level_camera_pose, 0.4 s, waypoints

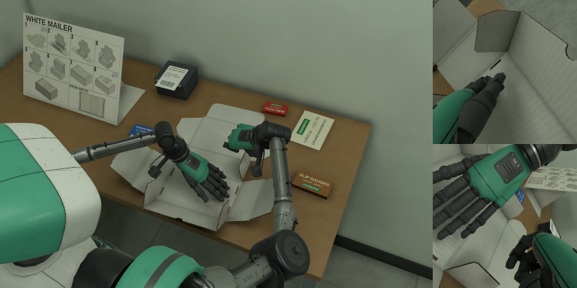R 25 1004 816, 15 93 34, -92 1 38, 16, tips 17 25 106, 17 69 108, 7 43 74, -10 40 66, -21 39 60. L -135 1079 753, -19 97 14, -91 -23 35, 29, tips 56 -104 74, 27 -143 97, 5 -153 102, -17 -145 97, -40 -123 85. Base. Camera 1094, -4 76 65, 100 6 0
R506751454515593534408501538016t500500500i500500500m500500500r500500500l500500500 L466770438481597514409477535029t500500500i500500500m500500500r500500500l500500500 B500500500

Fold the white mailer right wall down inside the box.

R507757457514593534407501537017t500499500 L465771438477596515411473536015i500500499m505511511
